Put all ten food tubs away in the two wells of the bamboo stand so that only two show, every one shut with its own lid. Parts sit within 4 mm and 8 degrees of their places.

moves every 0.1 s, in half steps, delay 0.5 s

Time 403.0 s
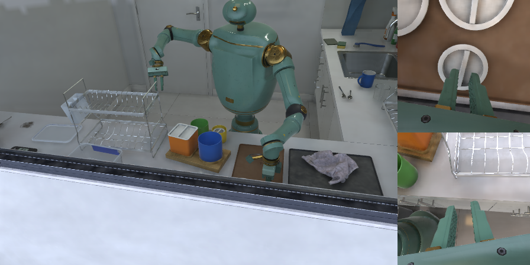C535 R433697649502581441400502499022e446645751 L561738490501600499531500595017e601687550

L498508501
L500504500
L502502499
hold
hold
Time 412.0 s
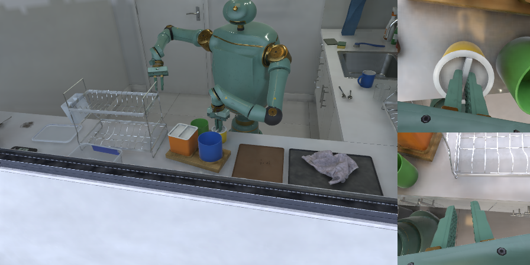C535 R433697649502581441400502499022e446645751 L514732589502600501417501555007e575691555

L500480500
L500486500
L500490500
L501492502
hold
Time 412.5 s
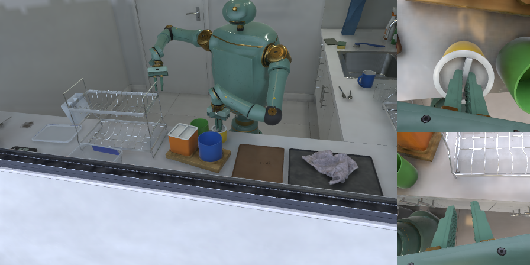C535 R433697649502581441400502499022e446645751 L514730589502600501416502555007e575689554

hold
L502498499
hold
hold
hold
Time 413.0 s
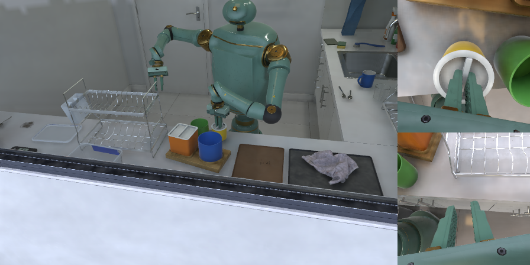C535 R433697649502581441400502499022e446645751 L514727589502600501416502555007e573686552

hold
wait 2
L500488500
L498472501500502500500
L498456501500504500500e487472488
L499444503500506500500
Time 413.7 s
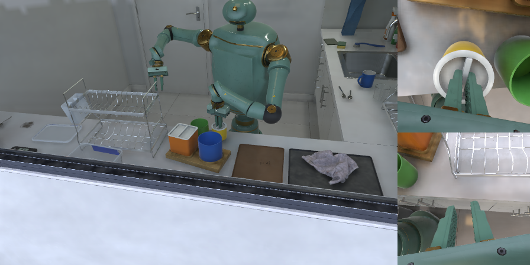C535 R433697649502581441400502499022e446645751 L514727589502600501416502555007e574686552

L499438503500506500500
L497442503500506500500
L482454509500508500500e471450489
L463468516500512500500e456462503
L446478520500514500500e447480517
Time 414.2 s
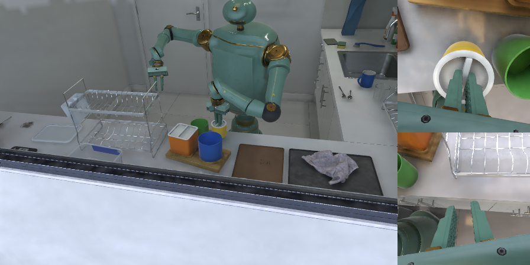C535 R433697649502581441400502499022e446645751 L514721589502600501417501556007e572682550

L438486523501514502500e444496527
L434494524501514502500e443504531
L436502523501514502500e445510537
L444502522501512502500e455510535
L458502520501510502500e466508529
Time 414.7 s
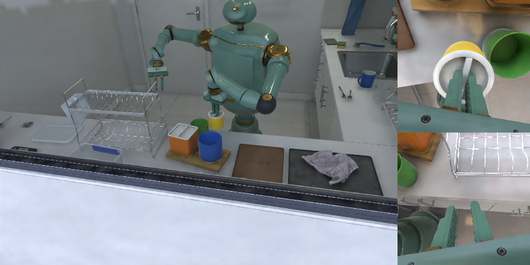C535 R433697649502581441400502499022e446645751 L510708591502600500422501563007e564669547

L471500513498508501500e476506522
L481500507e484504514
L491500503501502502500e494502506
hold
hold
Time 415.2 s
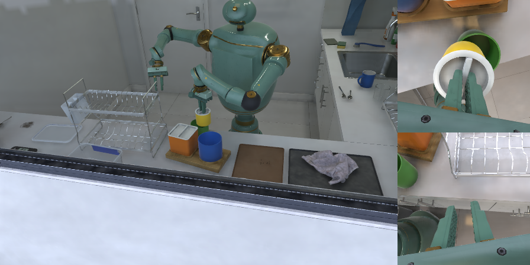C535 R433697649502581441400502499022e446645751 L492707597502600501431501572007e549669556

hold
hold
hold
hold
hold
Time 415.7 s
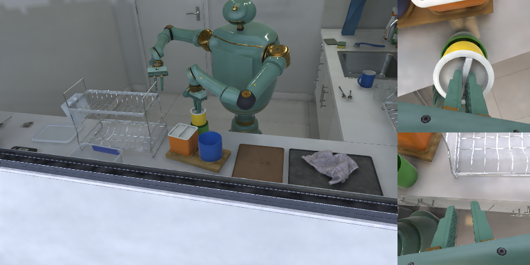C535 R433697649502581441400502499022e446645751 L488707599502600501434501575007e545670559

L503502501
L503506501
L501510502
L501512502
L501514502
L501514502
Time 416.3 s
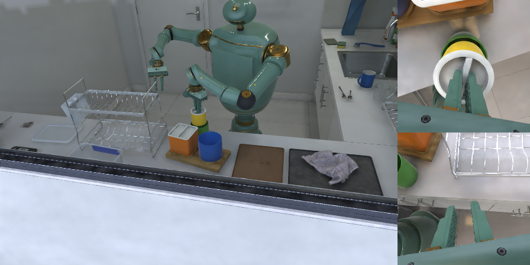C535 R433697649502581441400502499022e446645751 L488707599502600501434501575007e545670559

L501510502
L501508502499500498500
L501506502
hold
hold
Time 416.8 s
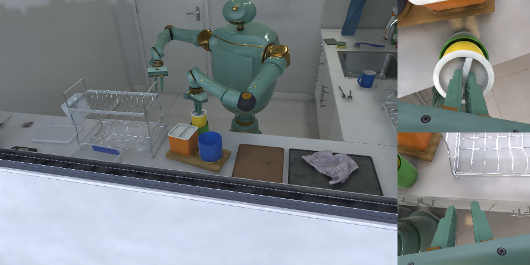C535 R433697649502581441400502499022e446645751 L488711599502600500434501575007e546673560

hold
hold
L502510499
L502522499e507528508
L500532500501500502500
L500540500
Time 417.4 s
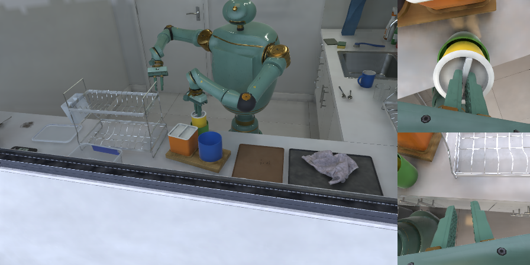C535 R433697649502581441400502499022e446645751 L488713599503600500434502575007e545674561

L502538499
L502530499
L502520499
L502512499
L501506502
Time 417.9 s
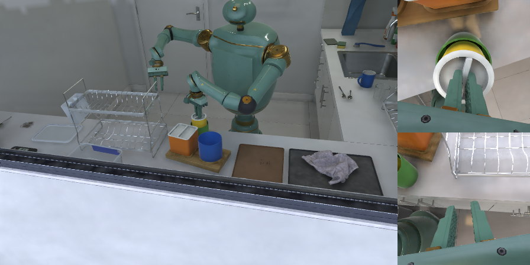C535 R433697649502581441400502499022e446645751 L488719599502600501434501575007e547681563

hold
hold
hold
hold
hold
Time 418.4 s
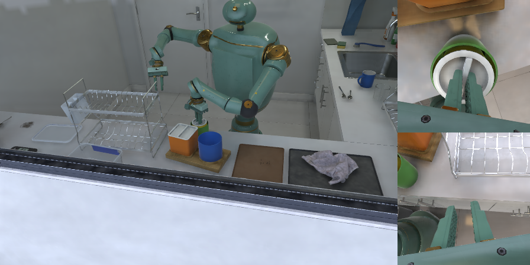C535 R433697649502581441400502499022e446645751 L488725599502600501434501575007e549685564

L502502499
L502506499
L502512499
L500516500
L501516502
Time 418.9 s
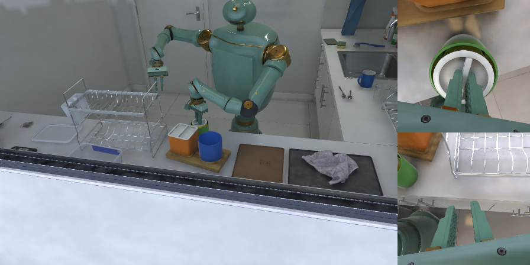C535 R433697649502581441400502499022e446645751 L488726599502600501434501575007e549685565

L501512502
L500508500e505512507
L500506500e503510508
hold
L500500500
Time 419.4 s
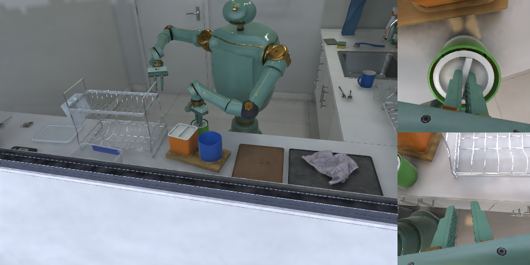C535 R433697649502581441400502499022e446645751 L488729599502600501434501575007e550687565

hold
L502500499500498500500
hold
hold
hold
hold
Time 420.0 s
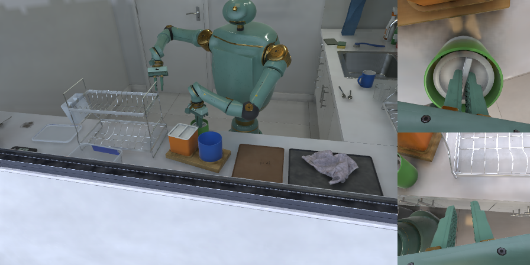C535 R433697649502581441400502499022e446645751 L488731599502600501434501575007e551690567

hold
L500500500500500500514
L500500500500500500509
hold
hold
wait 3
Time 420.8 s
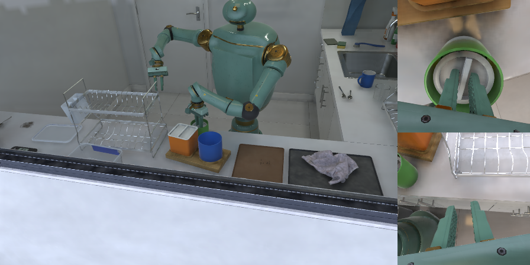C535 R433697649502581441400502499022e446645751 L488731599502600501433501574021e551690567

L500492500
L503484501
L503476501
L503472501
L500472500
L500478500
L502484499
L503490501
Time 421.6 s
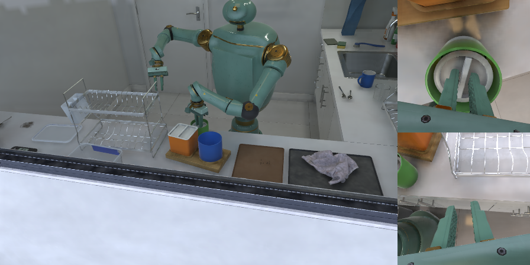C535 R433697649502581441400502499022e446645751 L488730599502600500433501574016e550689566

hold
L500498500
hold
hold
hold
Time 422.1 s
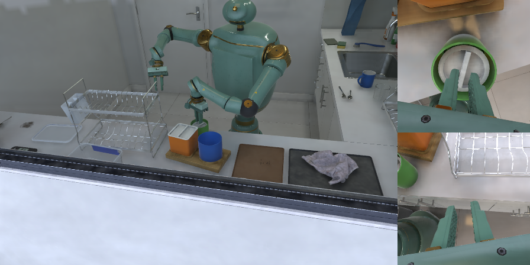C535 R433697649502581441400502499022e446645751 L488723599502600501433501574016e549684563

hold
L504498499500500500504
L518492491500502500500e513500489
L535482479500504500497e527494475
L557474464500506500500e546484456
L573470454500508500500e561478446
L578476444500512500500e575484449
L575484438499516498500e584490457
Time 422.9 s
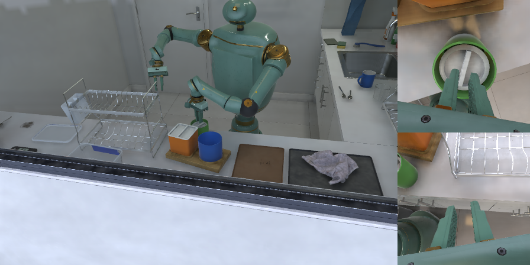C535 R433697649502581441400502499022e446645751 L488723599502600501433501574020e549683563

L574494435499518498500e588498466
L568498430499520498500e589502476
L567500427499522498500e589504482
L566500429499522498500e588502489
L566500429499522498500e589500493
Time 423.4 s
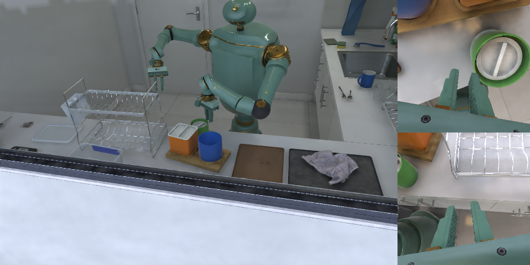C535 R433697649502581441400502499022e446645751 L506716587501600500440500580017e568679550

L565498427500520500500e585498499
L557504424500522500500e576502504
L546508422499522498500e558506509
L526516414499524498500
L506522406497526499500
